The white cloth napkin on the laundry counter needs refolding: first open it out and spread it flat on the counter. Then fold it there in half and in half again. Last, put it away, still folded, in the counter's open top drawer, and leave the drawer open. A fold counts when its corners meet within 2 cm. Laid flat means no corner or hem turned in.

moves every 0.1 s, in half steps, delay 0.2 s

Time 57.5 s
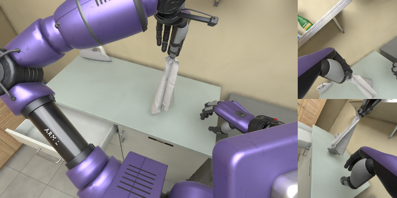C551 R591688365482594530453465581046t527546718i537618719m507618719r478619713l452622691e733669293 L532603402503600508466509406000t525428718i538411720m507412719r478412713l452408691e407576325

hold
hold
hold
hold
hold
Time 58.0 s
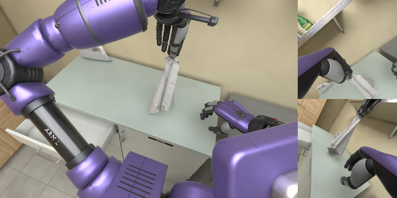C551 R591688365482594530453465581046t527546718i537618719m507618719r478619713l452622691e733669293 L532603402503600508466509406000t525428718i538411720m507412719r478412713l452408691e407576325

hold
hold
hold
hold
hold
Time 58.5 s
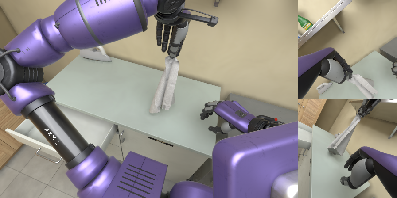C551 R591688365482594530453465581046t527546718i537618719m507618719r478619713l452622691e733669293 L532603402503600508466509406000t525428718i538411720m507412719r478412713l452408691e407576325

hold
hold
hold
hold
hold
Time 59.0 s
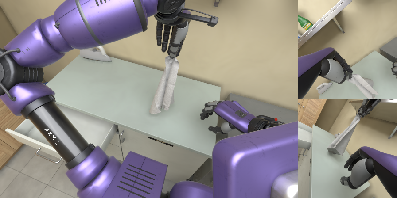C551 R591688365482594530453465581046t527546718i537618719m507618719r478619713l452622691e733669293 L532603402503600508466509406000t525428718i538411720m507412719r478412713l452408691e407576325

hold
hold
hold
hold
hold
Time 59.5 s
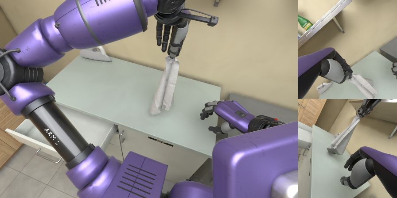C551 R591688365482594530453465581046t527546718i537618719m507618719r478619713l452622691e733669293 L532603402503600508466509406000t525428718i538411720m507412719r478412713l452408691e407576325

hold
hold
hold
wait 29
R491496502498504506500t500506500i500495500m500495500r500495500l500495500
R484492506494508515500
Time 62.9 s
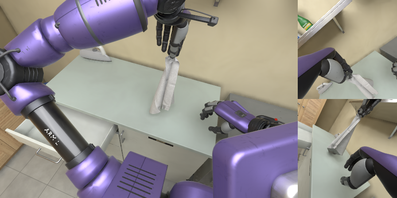C551 R591688365482594530453465581046t527546718i537618719m507618719r478619713l452622691e733669293 L532603402503600508466509406000t525428718i538411720m507412719r478412713l452408691e407576325

R477490508490512520500i500495500m500495500r500495500l500495500
R474488509491514524500t500503499i500499500m500499500
R472486511490514526500t500506498i500497499m500499499
R471488513490514526500t499500500i500499500m500499500
R471488513490516528500
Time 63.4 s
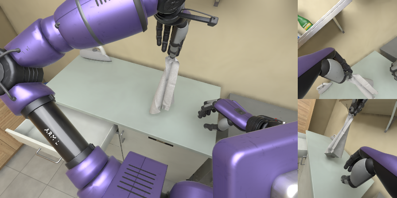C551 R585686367469592525467465588033t527553717i537612719m507613719r478613713l452616691e730675294 L532603402503600508466509406000t525428718i538411720m507412719r478412713l452408691e407576325

R470488510490516528500
R472488511492516529500e479548492
R470488510490516526500t500499500e477548493
R470488510490516526500e471554494
R470490510490516528500e469556491
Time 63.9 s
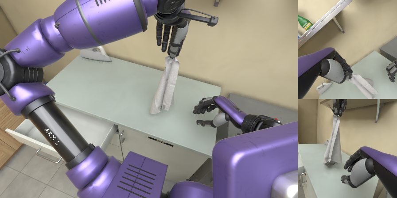C551 R577682371449583521489469594033t526553718i537611719m507612719r478613713l452616691e723687294 L532603402503600508466509406000t525428718i538411720m507412719r478412713l452408691e407576325

R469492508490516528500
R470490510492516527500
R469490508490516526500
R467492507490516526500
R464494508490516528500
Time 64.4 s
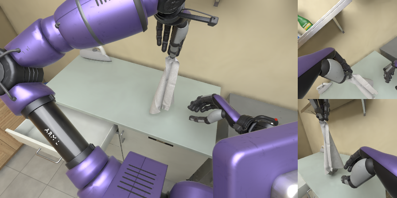C551 R568679375431569522510479597033t526552718i537611719m507612719r478613713l452616691e713700294 L532603402503600508466509406000t525428718i538411720m507412719r478412713l452408691e407576325

R463500512490514528500
R456512515490514526500e449558481
R452522515491514524500e444558478
R454524514493514523500e445556476
R459524513494512519500
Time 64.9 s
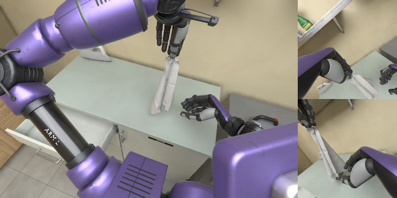C551 R557678379419552526527495596033t526552718i537611719m507612719r478613713l452616691e698714292 L532603402503600508466509406000t525428718i538411720m507412719r478412713l452408691e408576325

R466520509496510515500
R473514507496508513500
R485506502498506508500
hold
hold
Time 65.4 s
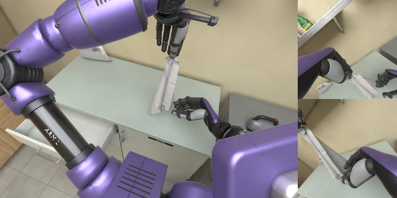C551 R548683383414541530535505593033t526552718i537611719m507612719r478613713l452616691e684727287 L532603402503600508466509406000t525428718i538411720m507412719r478412713l452408691e408576325

hold
hold
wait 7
R485506500
R474512505
R464516508e484500504
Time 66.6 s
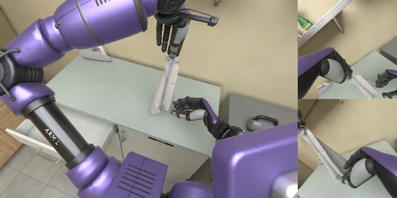C551 R548683383414540531536505593033t526552718i537611719m507612719r478613713l452616691e683728286 L532603402503600508466509406000t525428718i538411720m507412719r478412713l452408691e408577325

R464516509
R467514507
R474512505
R485506502
hold
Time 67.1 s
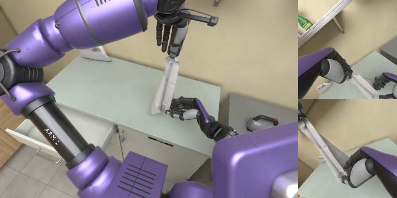C551 R539687386414540531536505593033t526552718i537611719m507612719r478613713l452616691e677728287 L532603402503600508466509406000t525428718i538411720m507412719r478412713l452408691e408576325

hold
R499498496
hold
hold
Rt500503500i500497500m500497500r500497500l500496500
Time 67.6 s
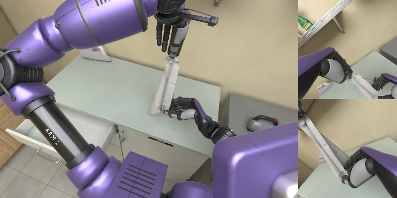C551 R538688387414540531536505593033t526552718i537611719m507612719r478613713l452616691e675729287 L532603402503600508466509406000t525428718i538411720m507412719r478412713l452408691e408576325

Rt500505500i500495500m500495500r500495500l500494500
Ri500495500r500495500l500494500
Rt500504500i500495500m500495500r500495500l500494500
Rt500504500i500495500m500495500r500495500l500494500
Rt500504500i500495500m500495500r500495500l500494500
Rt500504500i500495500m500495500r500495500l500494500
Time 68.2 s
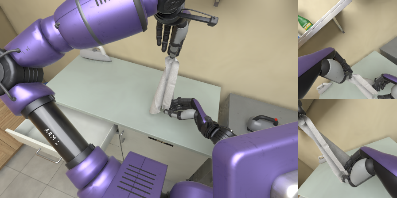C551 R538688387414540531536505593023t526557718i537606719m507606719r478607713l452609691e675729287 L532603402503600508466509406000t525428718i538411720m507412719r478412713l452408691e407576325

Rt500504500i500495500m500495500r500495500l500494500
Rt500504500i500495500m500495500r500495500l500494500
Rt500504500i500494500m500495500r500495500l500495500
Rt500505500i500494500m500495500r500495500l500494500
Rt500505500i500494500m500495500r500495500l500495500
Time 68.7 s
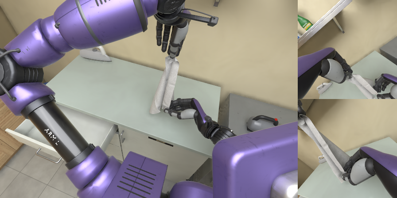C551 R538688387414540531536505593008t527564718i537597720m507598719r478599713l452599692e675729287 L532603402503600508466509406000t525428718i538411720m507412719r478412713l452408691e407576325

Rt500505500i500494500m500495500r500495500
Rt500505500m500495500r500495500
Rt500506500i500495499m500496500r500496500
Rt500508499
Rt501511496i499492497m500498499
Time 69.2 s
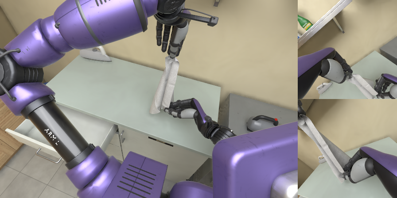C551 R538688387414540531536505593000t526568718i537591721m507590719r478591713l452592692e675729287 L532603402503600508466509406000t525428718i538411720m507412719r478412713l452408691e407576325

Rt502521492i499486495m500495497
Rt503530489i498481493m500492496
Ri498482493
hold
hold
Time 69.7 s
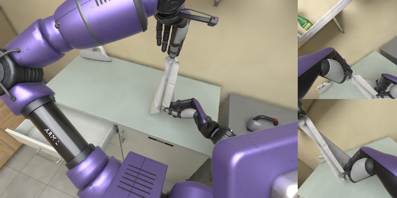C551 R538688387414540531536505593000t526571718i538591721m507587719r478588713l452592692e675729287 L532603402503600508466509406000t525428718i538411720m507412719r478412713l452408691e407576325

hold
hold
hold
hold
hold
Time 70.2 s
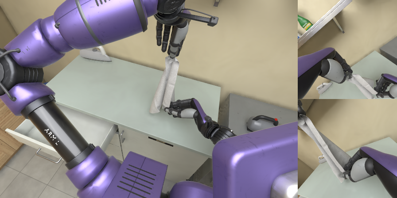C551 R538688387414540531536505593000t526572718i538592721m506587719r478588713l452592692e675729287 L532603402503600508466509406000t525428718i538411720m507412719r478412713l452408691e407576325

hold
hold
R521486498498500491500 L495498503502504501500
R544472500499500483500e541454532 L491500510504506501500
R562458501498500477500e554434545 L487504515504508499500
R572456502498500472500e556426545 L487506517505510497500
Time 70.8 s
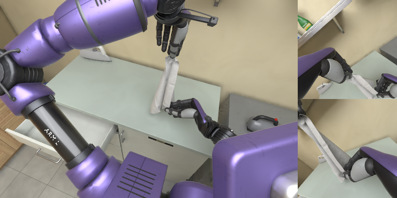C551 R539687387415542531536504593000t526572718i538592721m506587719r478588713l452592692e676728288 L531603402503600509465509407000t525428718i538411720m507412719r478412713l452408691e407577325

R578452504498500470500e558420546 L484504518507512498500
R578450504498500470500e556416543 L484502518507512498500
R577448506496500470500e551412542 L484504520507512498500
R573444506497500468500t503527490e543408539 L483506522509512498500
R567440513499502466500e535402539 L482510526509514498500
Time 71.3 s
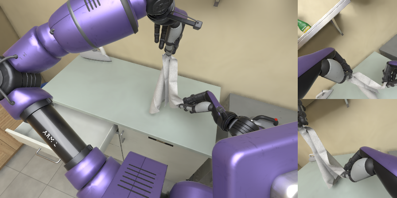C551 R560678387427561532538497592000t526572718i538592721m506587719r478588713l452592692e689709299 L528605408504599513456514411000t525428718i538411720m507412719r478412713l452408691e403583325

R559432519499502466500e526398539 L484512529509514498500
R554426524499504466500e514392539 L483514530511514499500
R549422526502504465500e508390536 L482516532513514499500
R546420528504506466500e506392529 L482516534513514498500
R544420529503506468500 L484516535511516497500
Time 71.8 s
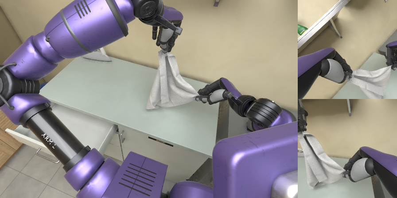C551 R579663392448579532538488592000t526572718i538592721m506587719r478588713l452592692e696682310 L524608417506598521444521420000t526427717i538411720m507411719r478412713l452408691e398592325

R539422532503508468500 L485518537511516497500
R531424536506508466500 L487520540513516499500
R520420539507510467500 L488524542515516500500
R513420541507510469500e470400510 L490524541515516500500
R507426540508510471500e472402504 L491524539513516499500
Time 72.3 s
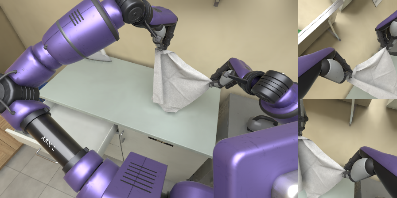C551 R592643401477591535537475589000t526572718i538592721m506587719r478588713l452592692e693652317 L521613429509595530432528432000t525427717i538411720m507411719r478412713l452408691e393601326

R506432537510510474500e485394496 L491522537511514499500e508510517
R505440533510508478500e494390486 L493518533511514499500e510518524
R508446529510506480500e497396480 L494514527511512499500
R506464516508502488500e504438485 L496510515506506500500
R503484505
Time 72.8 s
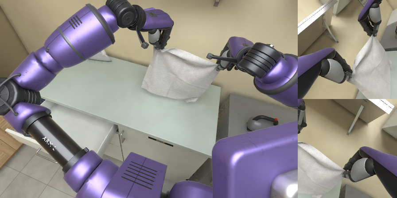C551 R597625412506592538537462585000t526572718i538592721m506587719r478588713l452592692e684619318 L519619441513592538422533446000t525427717i538411720m507411719r478412713l452408691e392608327

R502496499
hold
hold
hold
hold
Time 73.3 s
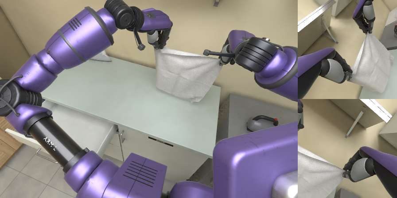C551 R598620415512591541535458584000t526572718i538592721m506587719r478588713l452592692e684609315 L519621443514591540421534449000t525427717i538411720m507411719r478412713l452408691e391610327

R497498495
hold
hold
hold
hold
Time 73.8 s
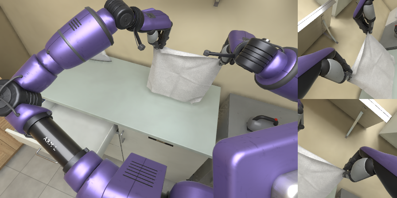C551 R598621415511591541535458584000t526572718i538592721m506587719r478588713l452592692e684609315 L519621443514591540421534449000t525427717i538411720m507411719r478412713l452408691e391610327

hold
hold
hold
hold
hold
